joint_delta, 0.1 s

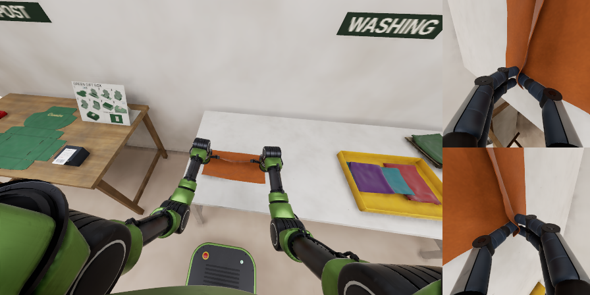R joints -6 17 80 0 -95 8, 665 -173 45, 67 -2 -74, 74 -2 67, 0, tips 0 -6 146, 12 6 147, -12 6 148. L joints -5 17 80 0 -95 3, 667 169 46, 67 -3 -75, -75 2 -67, 0, tips 0 9 147, 12 -4 148, -12 -5 148. Torso joints 642. Base. Head 8 52. Camera 109 10 861, 61 9 -79, 14 -99 0

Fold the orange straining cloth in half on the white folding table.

R501510485500499499500t500516492i500489495m500485493 L501505490500505499500t500484492i500513494m500514494 B500500500
